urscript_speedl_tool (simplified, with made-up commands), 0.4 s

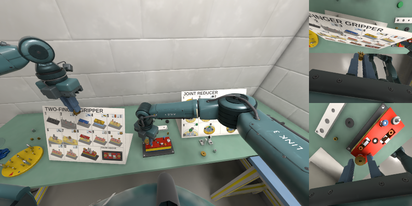R -40 498 312, 0 100 0, 88 0 -48, 34. L -316 267 306, 0 100 0, 100 0 -9, 12. Base. Head 5 38. Camera 596, 0 62 79, 100 0 0

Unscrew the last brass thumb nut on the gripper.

right: speedl(in_tool([-0.001, 0.000, 0.000, 0.00, -0.01, 2.22]), a=5)
right: rq_move(177)
left: speedl(in_tool([0.000, 0.000, 0.000, 0.00, 0.00, 0.00]), a=5)
left: rq_move(255)
set_base([0.000, 0.000, 0.000])
set_head([0.00, 0.00])
